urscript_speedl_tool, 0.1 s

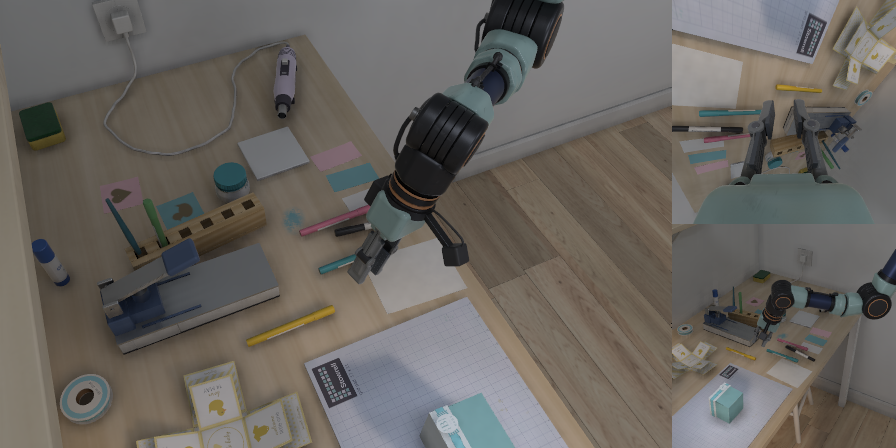R 40 681 459, -36 92 -16, -66 -37 -65, 25. Base. Camera 816, 0 79 62, 100 0 0

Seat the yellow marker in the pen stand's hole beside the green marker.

speedl(in_tool([-0.033, 0.015, 0.063, -0.34, -0.23, -1.50]), a=5)
rq_move(189)
set_base([0.000, 0.000, 0.00])
